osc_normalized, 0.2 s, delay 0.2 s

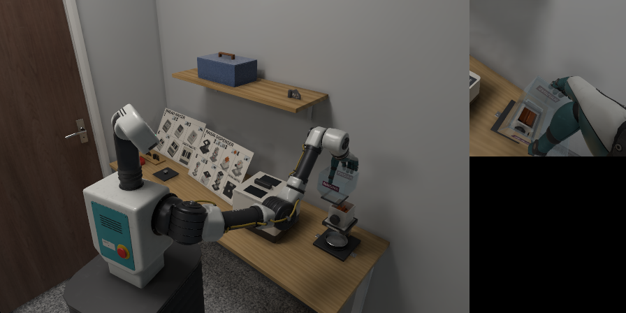R 605 -482 1132, 2 0 -100, 97 -25 2, 96, tips 16 -17 120, 22 109 123, 5 105 125, -12 104 123, -28 102 103. Base. Camera -542 -640 1804, 77 42 -48, 47 -88 0

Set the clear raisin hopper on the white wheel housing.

[0.085, -0.105, -0.011, 0.003, -0.011, 0.014, -0.97, 0.000, 0.000, 0.000, 0.000, 0.000, 0.000, 0.000, 0.000, 0.000, 0.000, 0.000, 0.000, 0.000, 0.000, 0.000, 0.000, 0.000, 0.000]
